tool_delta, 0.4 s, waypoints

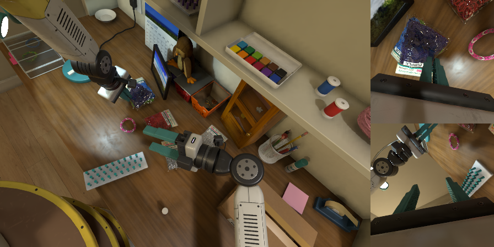R -34 480 217, -88 27 39, 19 96 -22, 64. L -155 606 452, 16 94 31, -43 35 -83, 5. Camera 1393, 11 86 49, 99 -13 0

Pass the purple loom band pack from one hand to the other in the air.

R510492510502490484500 L500500500499501501502
